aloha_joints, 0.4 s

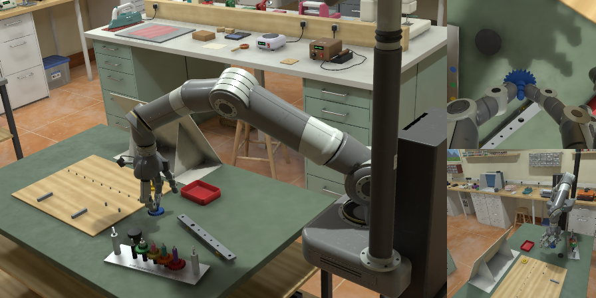R joints -33 51 -32 74 7 73 43, 706 164 97, 0 0 -100, 42 -91 0, 7, tips 0 -18 175, 30 96 175, 0 12 177, -30 95 176. Torso joints 782. Base. Camera -591 1182 1042, 63 -65 -43, -74 -66 -8
[-0.579, 0.889, -0.559, 1.297, 0.126, 1.280, 0.748, 0.04, 0.000, -0.018, 0.175, 0.030, 0.096, 0.175, 0.000, 0.012, 0.177, -0.030, 0.095, 0.176, 0.782, 0.000, 0.000, 0.000]

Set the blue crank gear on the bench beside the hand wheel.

[-0.563, 0.942, -0.537, 1.312, 0.177, 1.194, 0.761, 0.00, 0.000, -0.007, 0.171, 0.030, 0.095, 0.176, 0.000, -0.006, 0.169, -0.030, 0.095, 0.176, 0.782, 0.000, 0.000, 0.000]
